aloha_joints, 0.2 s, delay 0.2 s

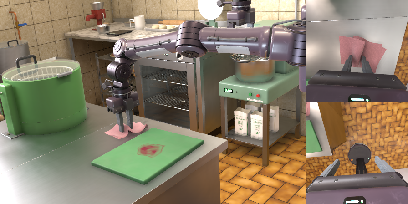R joints 162 4 -124 107 -37 61 -159, 375 30 1151, 0 0 -100, 0 -100 0, 110. L joints 96 25 -128 33 -74 32 92, 640 390 902, 0 0 -100, -13 -99 0, 28. Torso joints 711. Camera -352 1247 1443, 66 -67 -33, -73 -68 -9
[1.684, 0.442, -2.234, 0.571, -1.297, 0.566, 1.612, 0.25, 2.826, 0.066, -2.169, 1.866, -0.642, 1.057, -2.777, 1.00, 0.711]

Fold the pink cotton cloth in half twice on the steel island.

[1.675, 0.414, -2.261, 0.523, -1.300, 0.603, 1.591, 0.25, 2.826, 0.066, -2.168, 1.866, -0.642, 1.057, -2.776, 1.00, 0.711]
